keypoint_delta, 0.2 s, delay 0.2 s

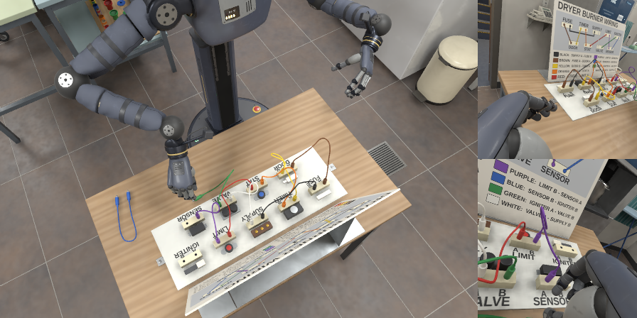R -185 1051 431, 14 98 -13, 2 -14 -99, 8, tips 15 30 124, 15 63 125, 6 44 74, -10 41 66, -22 39 60. L 310 990 811, -76 59 -27, -27 9 96, 96, tips 15 12 123, 21 -106 124, 4 -106 125, -13 -107 122, -28 -104 102. Camera 1131, -4 89 46, 100 4 0

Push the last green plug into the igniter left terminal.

R526511507443503498454501490t500500500i499500500m500500499r500500500l500500500 L500500500500501500500500500
